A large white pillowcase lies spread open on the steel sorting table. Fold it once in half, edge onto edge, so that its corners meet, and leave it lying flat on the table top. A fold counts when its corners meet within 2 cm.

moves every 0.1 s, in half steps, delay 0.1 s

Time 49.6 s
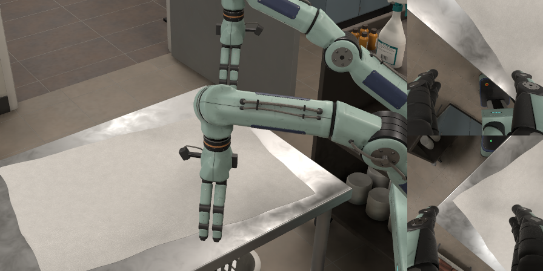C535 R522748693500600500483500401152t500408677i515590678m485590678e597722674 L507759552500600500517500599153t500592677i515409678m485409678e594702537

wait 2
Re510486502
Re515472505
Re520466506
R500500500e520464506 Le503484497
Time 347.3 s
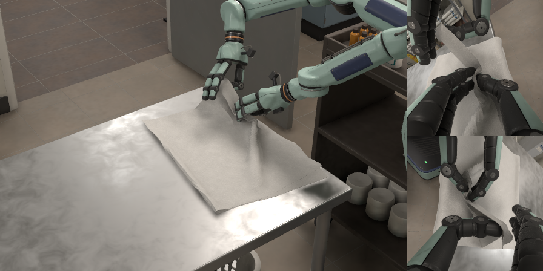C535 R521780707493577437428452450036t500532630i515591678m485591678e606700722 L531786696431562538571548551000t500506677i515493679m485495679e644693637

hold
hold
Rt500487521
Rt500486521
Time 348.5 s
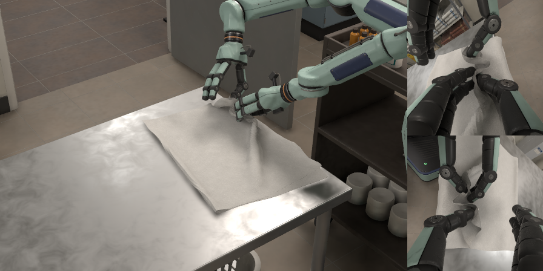C535 R521780707493577437428452450084t500484675i515591678m485591678e606700722 L531787696431562538571548551000t500506677i515493679m485495679e644693637

hold
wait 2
Rt500501500
R499496499
R497490500
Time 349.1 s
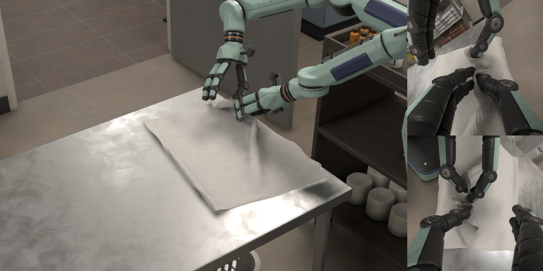C535 R521780707493577436428452450090t500479676i515591678m485591678e606700722 L531787696431562538571548551000t500506677i515493679m485495679e644693637

R494482497
R493474495
R492466494
R489462494500498500500
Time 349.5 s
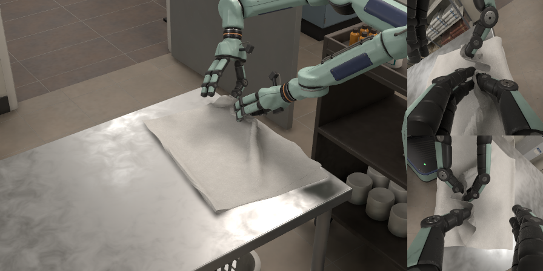C535 R520775706493577437428452450089t500479676i515591678m485591678e605699721 L531787696431562538571548551000t500506677i515493679m485495679e644693637

R488462492
R488462492
R489462494
R489464494
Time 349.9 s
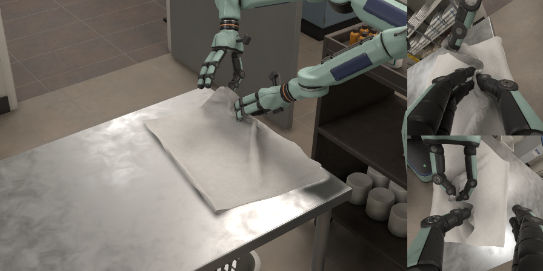C535 R517766705494577437428452449089t500479676i515591678m485591678e603696718 L531787696431562538571548551000t500506677i515493679m485495679e644693637

R490470493
R493476493
R497484497
hold
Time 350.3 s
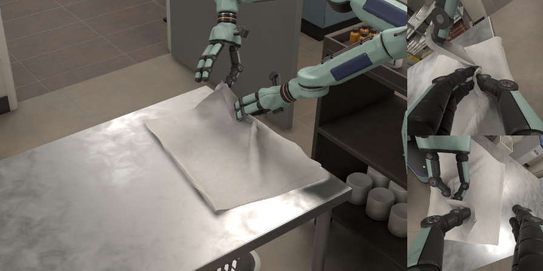C535 R516761704494577437428452449089t500479676i515591678m485591678e602695716 L531786696431562538571548551000t500506677i515493679m485495679e644693637

hold
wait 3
Rt500486500
Rt500476504
Rt500478503
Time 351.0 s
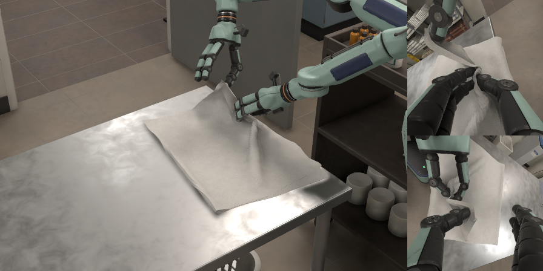C535 R516761704494577436428452449092t500476677i515591678m485591678e602695716 L531786696431562538571548551000t500506677i515493679m485495679e644693637

Rt500479501
Rt500483500
Rt500486500
Rt500491501
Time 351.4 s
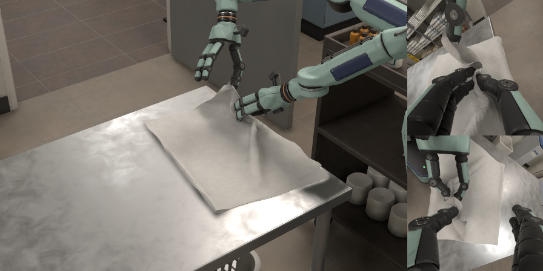C535 R516761704494577436428452449119t500449679i515591678m485591678e602695716 L531787696431562538571548551000t500506677i515493679m485495679e644693637

Rt500492501
Rt500492501
Rt500491500
Rt500490500
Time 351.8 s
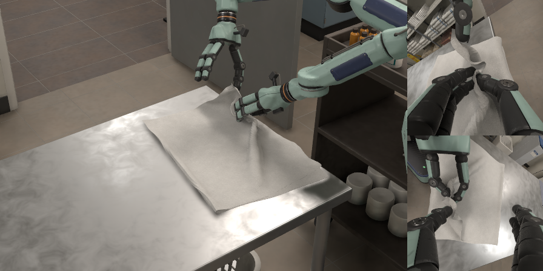C535 R516761704494577436428452449133t500435681i515591678m485591678e602695716 L531787696431562538571548551000t500506677i515493679m485495679e644693637

Rt500490500
Rt500491500
Rt500491499
Rt500490498
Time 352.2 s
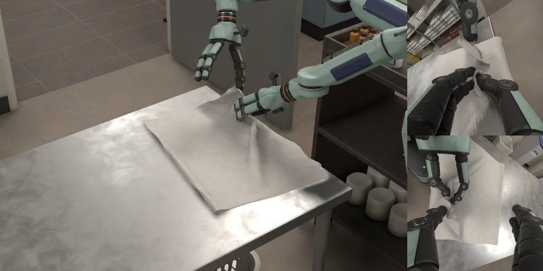C535 R516761704494577436428452449144t500425680i515591678m485591678e602695716 L531787696431562538571548551000t500506677i515493679m485495679e644693637

Rt500490498
Rt500491498
Rt500492498
hold
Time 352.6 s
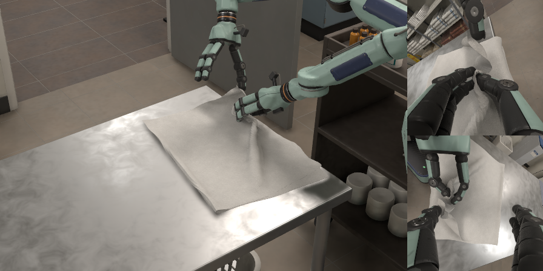C535 R516761704494577436428452449152t500412678i515591678m485591678e602695716 L531787696431562538571548551000t500506677i515493679m485495679e644693637

hold
hold
R500498500
R500490506
R501482513
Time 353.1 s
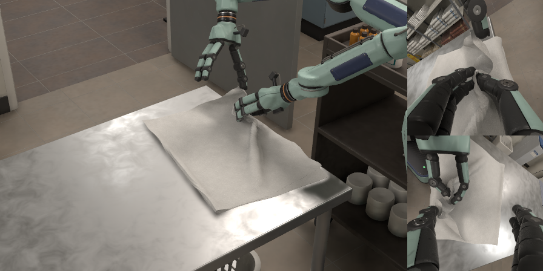C535 R516761704494577436428452449152t500408677i515591678m485591678e602695716 L531787696431562538571548551000t500506677i515493679m485495679e644693637

R502480517501500501500
R504482516
R502480517
R502482514
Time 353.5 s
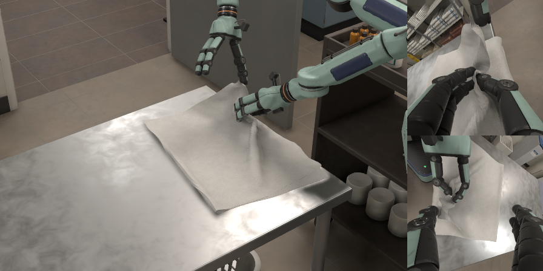C535 R516757708493577437429452449152t500408677i515591678m485591678e602695715 L531787696431562538571548551000t500506677i515493679m485495679e644693637

R501490507
R501496501
hold
hold
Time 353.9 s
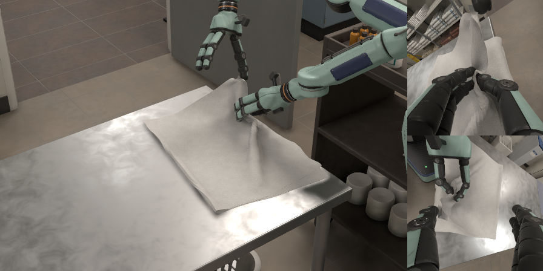C535 R516755709493577437429452449152t500408677i515591678m485591678e601695715 L531786696431562538571548551000t500506677i515493679m485495679e644693637

R500500500
hold
R500498500
R501494504
R501492507
R501492507
R501494504
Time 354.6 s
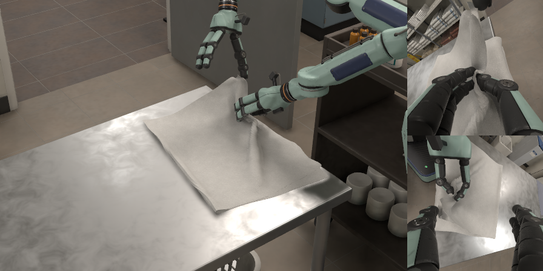C535 R516754710493577437429452449152t500408677i515591678m485591678e601696715 L531786696431562538571548551000t500506677i515493679m485495679e644693637

R501496501
hold
hold
R501496501
R501492504
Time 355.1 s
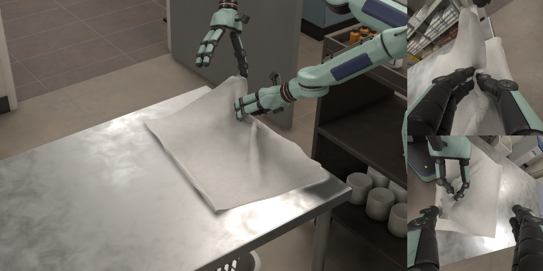C535 R516753711493577437429452449152t500409677i515591678m485591678e601696715 L531786696431562538571548551000t500506677i515493679m485495679e644693637

R501492504
R501492504
R503494503
hold
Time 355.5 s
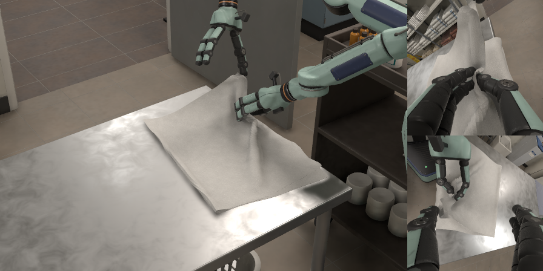C535 R516752711493577436429451450152t500409678i515591678m485591678e600696714 L531786696431562538571548551000t500506677i515493679m485495679e644693637

hold
hold
R503494503
R503490506
R504488507
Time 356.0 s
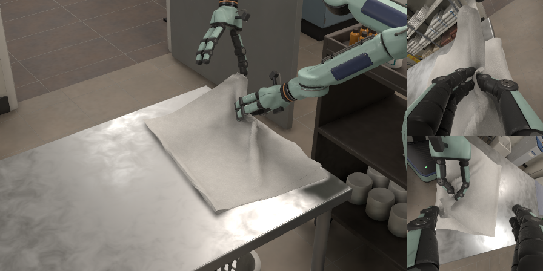C535 R516751712492577436429451450152t500410678i515591678m485591678e600696714 L531786696431562538571548551000t500506677i515493679m485495679e644693637

R504490507
R504492504
hold
hold
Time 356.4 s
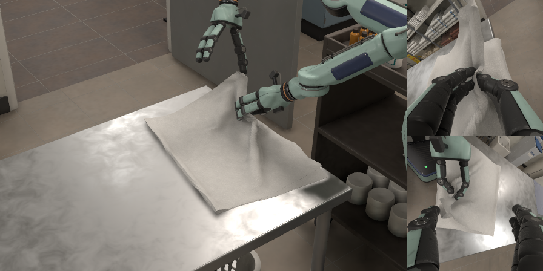C535 R516750713492576436429451450152t500411678i515591678m485591678e600697714 L531786696431562538571548551000t500506677i515493679m485495679e645693637

hold
R504492504
R503490506
R505488506
R505488506
